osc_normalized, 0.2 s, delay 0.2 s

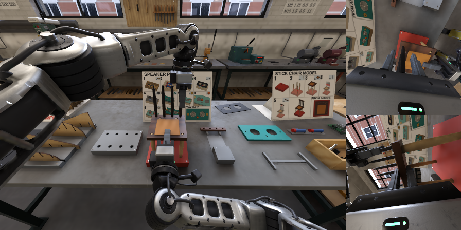R 422 18 993, 100 -1 1, 1 0 -100, 18. L 528 -35 1071, 0 1 -100, -100 0 0, 40. Base. Head 0 35. Camera 128 0 1286, 82 0 -57, 0 -100 0

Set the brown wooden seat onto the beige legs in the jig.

[0.000, 0.000, 0.000, 0.000, 0.000, 0.000, 0.99, -0.006, 0.038, 0.044, 0.000, 0.000, 0.000, 0.27, 0.000, 0.000, 0.000, 0.000, 0.000]
